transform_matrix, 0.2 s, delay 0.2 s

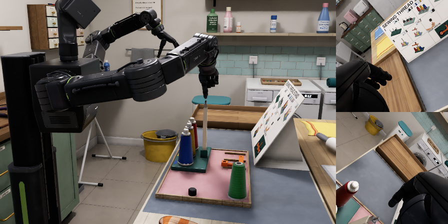R 535 4 267, 8 -2 -100, 16 99 0, 19, tips 13 17 105, 13 61 105, 6 36 59, -8 34 52, -18 33 48. L 392 412 366, 0 0 -100, -100 0 0, 81, tips 13 10 103, 18 -89 104, 3 -90 105, -11 -90 102, -24 -88 86. Base. Camera 436 -1170 500, -3 97 -25, 100 3 0
right matrix: -0.983 0.161 0.082 0.535 0.161 0.987 -0.015 0.004 -0.084 -0.002 -0.996 0.267; gripper: 0.019; thumb: 0.013 0.017 0.105; index: 0.013 0.061 0.105; middle: 0.006 0.036 0.059; ring: -0.008 0.034 0.052; little: -0.018 0.033 0.048
left matrix: 0.001 -1.000 -0.001 0.392 -1.000 -0.001 -0.002 0.412 0.002 0.001 -1.000 0.366; gripper: 0.081; thumb: 0.013 0.010 0.103; index: 0.018 -0.089 0.104; middle: 0.003 -0.090 0.105; ring: -0.011 -0.090 0.102; little: -0.024 -0.088 0.086
base: 0.000 0.000 0.000

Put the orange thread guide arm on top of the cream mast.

right matrix: -0.984 0.161 0.082 0.535 0.160 0.987 -0.016 0.003 -0.084 -0.003 -0.996 0.270; gripper: 0.023; thumb: 0.013 0.014 0.105; index: 0.013 0.066 0.106; middle: 0.005 0.036 0.066; ring: -0.008 0.034 0.055; little: -0.017 0.033 0.049
left matrix: 0.001 -1.000 -0.002 0.392 -1.000 -0.001 -0.001 0.412 0.001 0.002 -1.000 0.366
